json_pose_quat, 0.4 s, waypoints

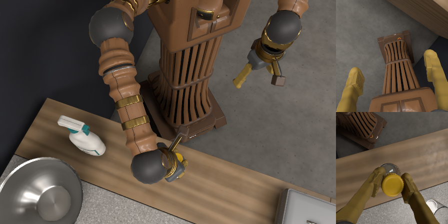R 548 -341 238, -11 39 -91, 97 25 -1, 25. L 429 -36 280, 0 0 -100, 0 -100 0, 100. Camera 681 -442 970, -34 17 -93, 42 91 1
{"right": {"position": [0.548, -0.341, 0.238], "rotation": [0.168, -0.598, -0.774, -0.124], "gripper": 0.025}, "left": {"position": [0.429, -0.036, 0.280], "rotation": [0.002, -1.000, 0.000, 0.001], "gripper": 0.100}}

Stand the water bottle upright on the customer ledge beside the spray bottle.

{"right": {"position": [0.524, -0.373, 0.237], "rotation": [0.186, -0.478, -0.853, -0.100], "gripper": 0.000}, "left": {"position": [0.429, -0.036, 0.281], "rotation": [0.001, -1.000, 0.000, 0.000]}}
